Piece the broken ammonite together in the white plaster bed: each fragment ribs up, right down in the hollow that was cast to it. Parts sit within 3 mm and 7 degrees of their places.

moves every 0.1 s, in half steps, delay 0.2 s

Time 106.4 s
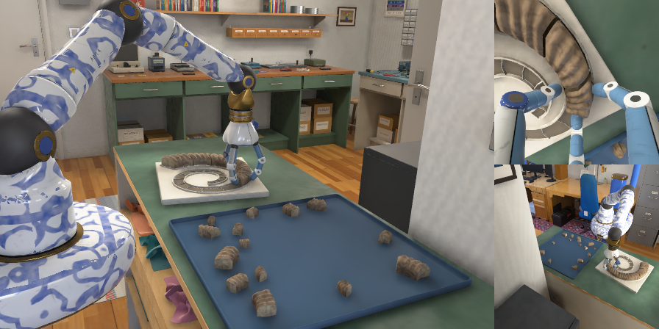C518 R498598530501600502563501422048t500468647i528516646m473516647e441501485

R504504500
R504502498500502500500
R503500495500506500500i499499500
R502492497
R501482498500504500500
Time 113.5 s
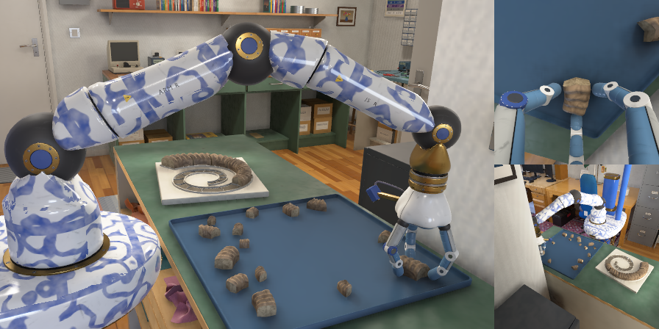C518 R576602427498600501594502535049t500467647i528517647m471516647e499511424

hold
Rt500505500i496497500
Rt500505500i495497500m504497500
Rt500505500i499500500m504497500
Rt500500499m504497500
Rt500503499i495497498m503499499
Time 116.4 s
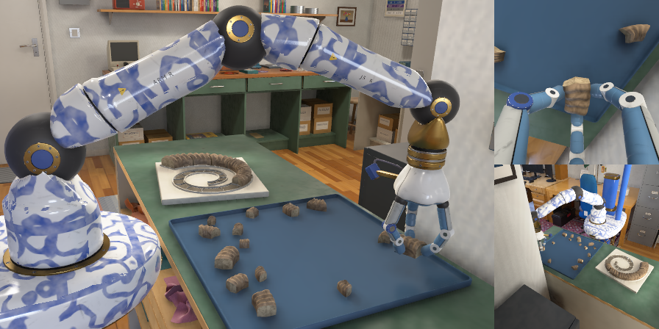C518 R573589430498600501597501524034t500475646i525513647m481512645e493501427

R429498570500536500500
R424498571500536500500e442474572
R422496575501536503500e442480572
R423496576501536503500i486490494m507497498
R423498576499536502500
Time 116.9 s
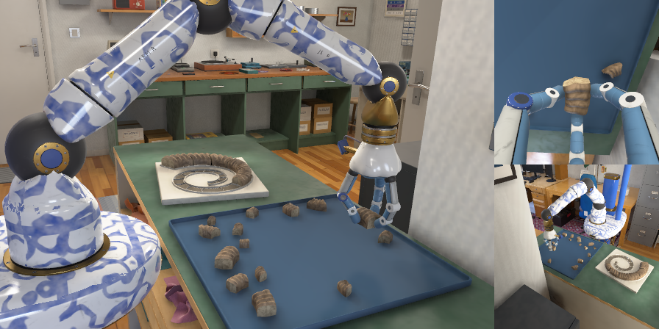C518 R558586446500600502600500493034t500475646i525513647m481512645e481491437

R423500573502536501500
R422502575502538501500
R422502575501538503500
R424502574499536502500
R427502573500536500500
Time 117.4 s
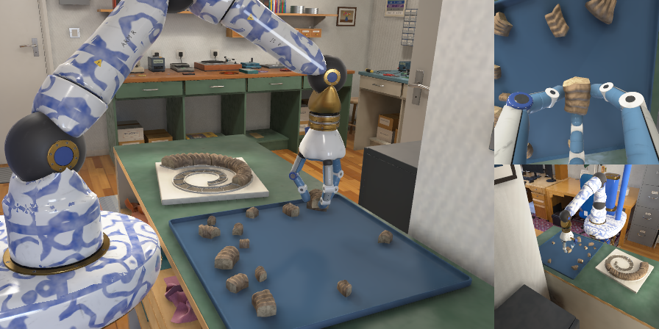C518 R535586469500600503590501456034t500475646i524513647m481512646e461483449

R429500574502536501500
R429498574502536501500
R427500578500536500500t501510497m506497498e451528560
R425500581500536500500e450534561
R423498576502536501500e452534555
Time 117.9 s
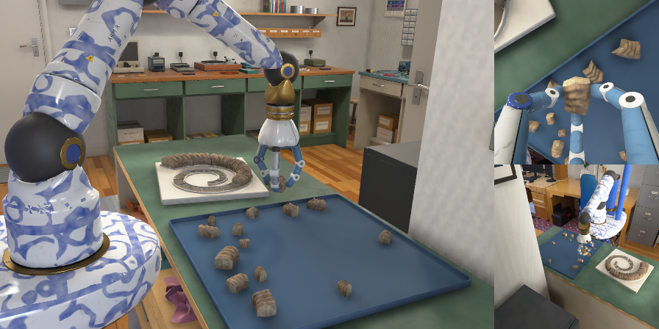C518 R516586490501600502569501428034t500475646i524513647m481512646e446482457

R426494568502538501500e455532550
R432494562500536500500
R441498558500536500500
R455502546502536501500
R467504529502536501500
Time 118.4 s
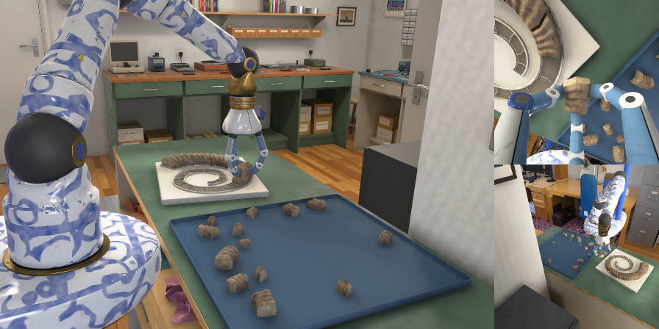C518 R496585511502600502541501409034t500475647i524514647m480511646e433484464

R479508516500530500500
R487516506500524500500
R494528499503514499500t501509496i487489493m506499497
R497536494
R498536492
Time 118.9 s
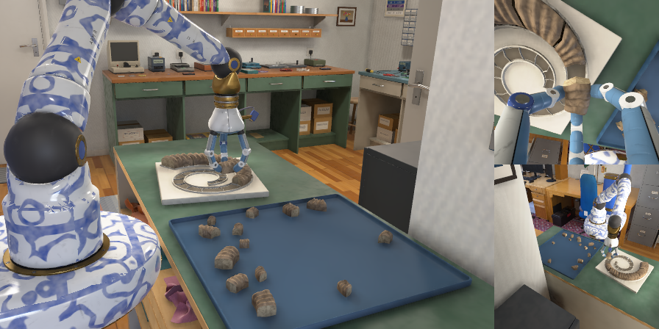C518 R489588517502600501514501401034t500475647i524514647m481511646e429487468

R500532496500500500500
R500518496
hold
hold
hold
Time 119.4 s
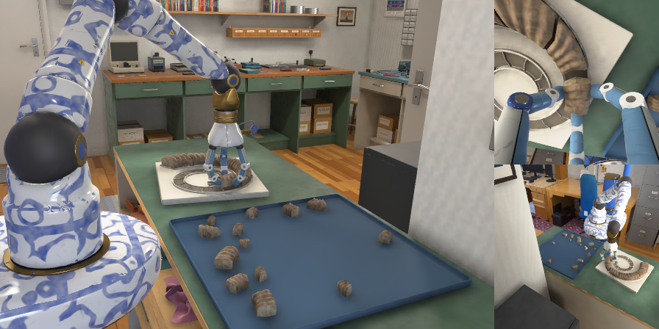C518 R489596517502600501513501401034t500475646i524514646m481512645e430490470

R500500496
hold
hold
R500498496
Ri487488494m505499499
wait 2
R505508503500498500500
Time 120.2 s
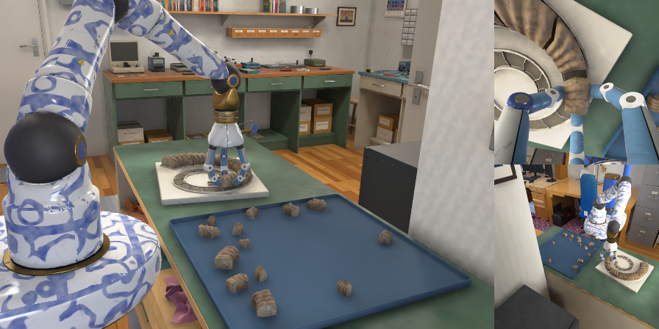C518 R489596517502600501513501401034t500475646i524514647m481512646e430490470

R509516508500494500500
R508516507
R503508499t501507497i490491495m504499498
Rt500502500i496497499m501500500
Rt500499500i501500500m499500500
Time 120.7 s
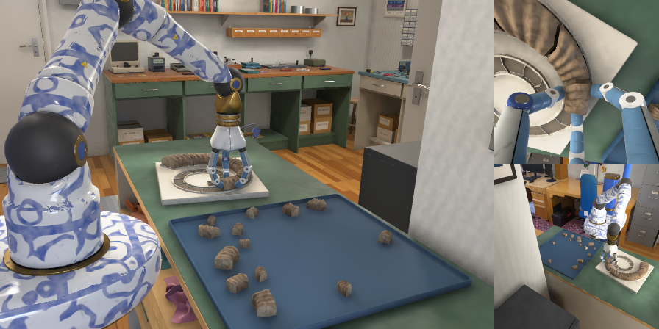C518 R490598518502600501516501401034t500475646i524513647m481512646e432492472

Rt500499500i501501500m499501500
Rt500499499i502501500m498502500
Rt500498500i502501500m498502500
Rt500496500i504502500m494503500
Rt500495500i503502500
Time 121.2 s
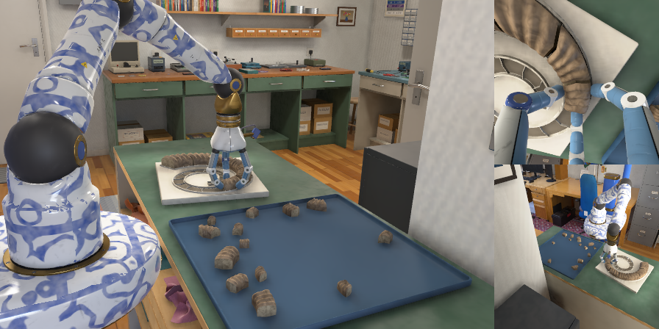C518 R490599518502600501516501401039t500473646i526515647m479513646e432492472

Rt500497500i501501500
Ri499500500m497501501
R499500497501498498500
R503500502501492498500
R507500504500486500500
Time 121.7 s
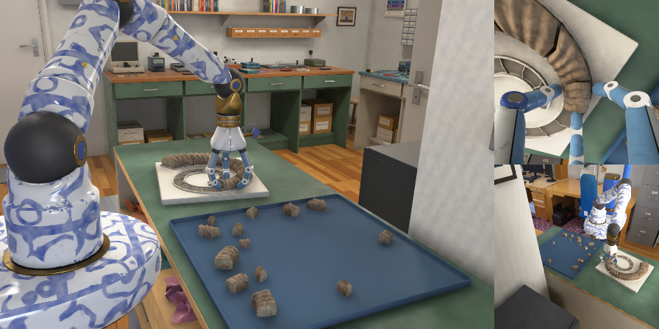C518 R490599518502600501516501401047t500468646i529516647m474515646e432492472

R510500506500482500500
R510500506502482501500
R507500504502490501500
R503500499501496498500
R500500496501502498500m504499499
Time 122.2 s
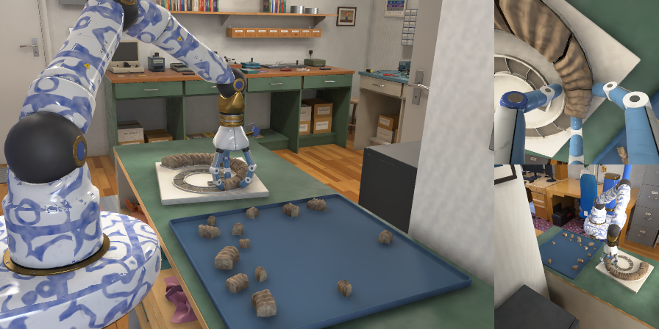C518 R493599521501600502529501404050t500468646i528517647m470517647e435494473

R497496494501506498500
R494488494500506500500m505499498
R493480496m505499498
R498472496500502500500m504499499
R500470496
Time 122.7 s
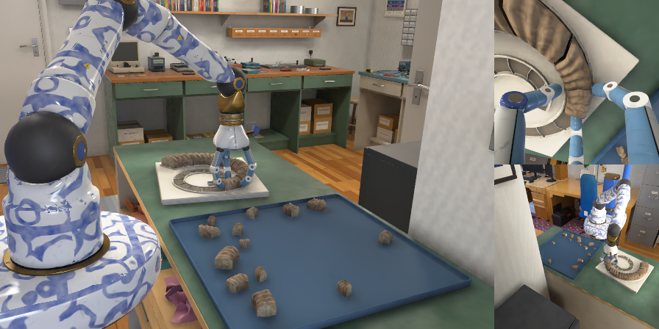C518 R492598521502600502527501404049t500468646i528516647m471516647e434493472

R499482495m500500501
Rm498500501
hold
hold
R501476491
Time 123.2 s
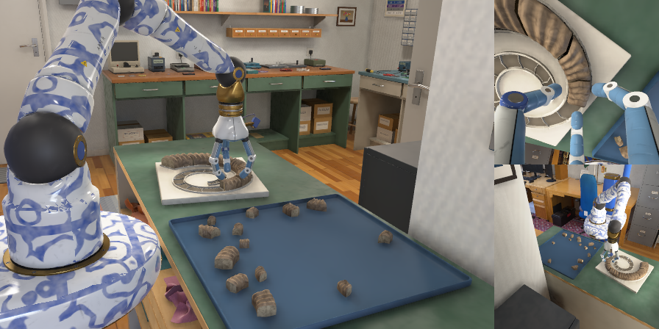C518 R492592521502600501526501404047t500468646i528516647m473515647e433491470

R501456482503502499500
R501456463503506499500
R500466444500510500500e491498499
R504482426498512499500
R507496412498514499500
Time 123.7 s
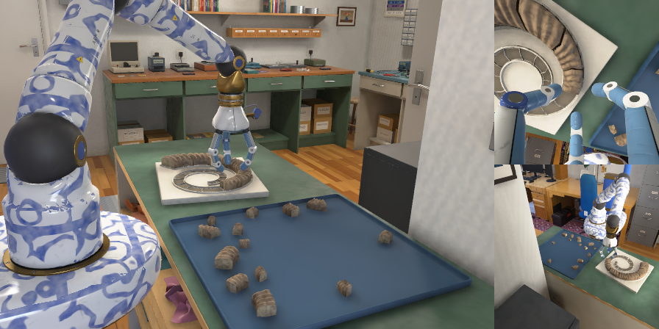C518 R492584514502600502522502402047t500468646i528516647m473515647e431484464

R507500400500518500500
R505500396500518500500
R502498397497518501500
R505496396497518501500
R510496399498518499500
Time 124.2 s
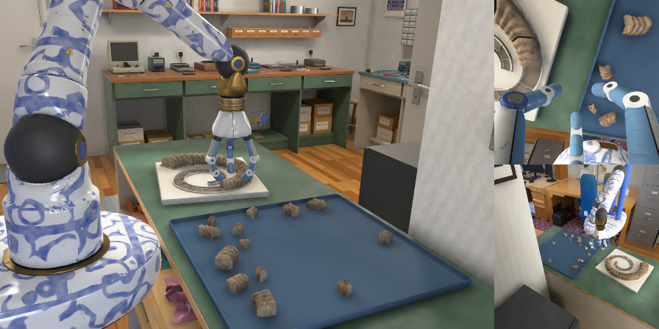C518 R493584491502600502509502400047t500468646i528516647m473515647e430476455

R512498400498518499500
R512498400498518499500
R513498394498518499500
R509500394500518500500e505500499
R506500399499518502500e504502500
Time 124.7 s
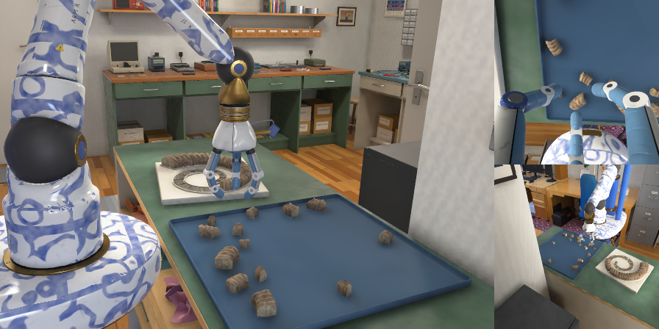C518 R496583461503600502490502401047t500468646i528516647m473515647e433469439

R505500408497516501500e506502501
R505500415498512499500e504502505
R504498438498510499500e502504513
R503498460
R503498479
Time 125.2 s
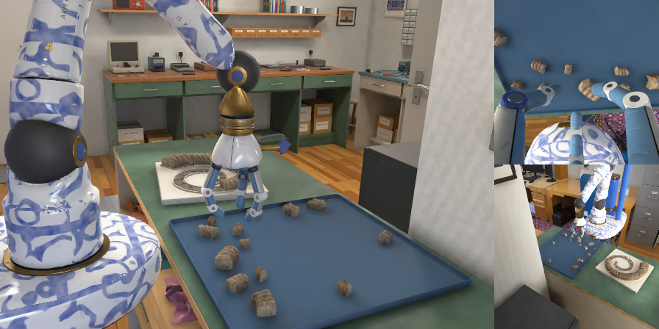C518 R497583440502600502477502403047t500468646i528516647m473515647e434466431

R501500491498502499500
hold
hold
B499499500
B493499500
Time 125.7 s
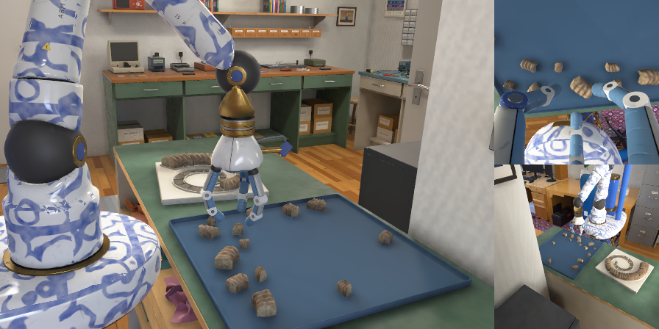C518 R497583437503600501475501403047t500468646i528516647m473515647e434466429

B486500500
B484500500
B490500500
hold
hold
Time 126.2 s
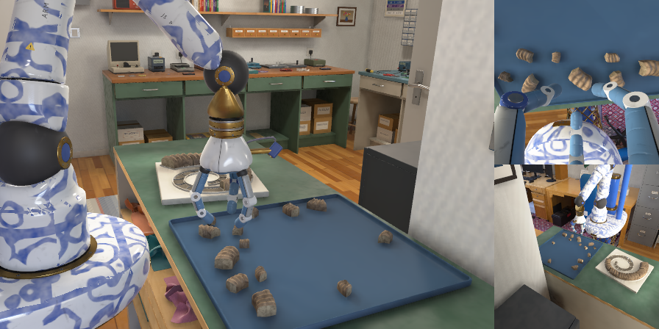C518 R492583434503600501475501403047t500468646i528516647m473515647e430466427

hold
hold
hold
hold
hold
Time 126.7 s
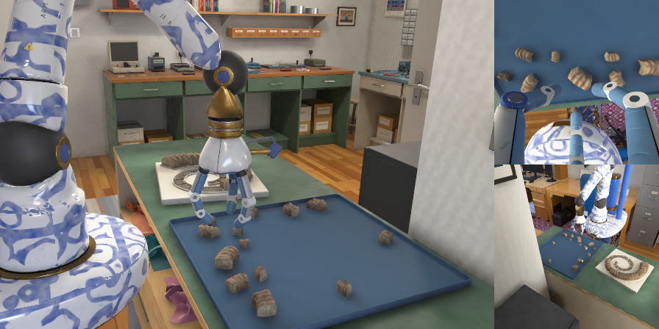C518 R492583434503600501475501403047t500468646i528516647m473515647e429466427

R500542493
R503576490
R504566493
R501538494502498501500
R499516495
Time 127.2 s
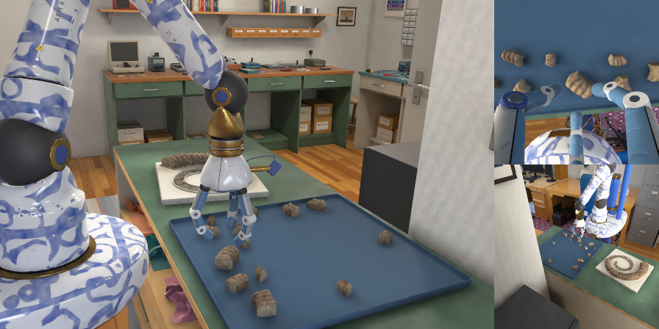C518 R493592434503600500475501403047t500468646i528516647m473515647e435469434

hold
hold
hold
hold
hold
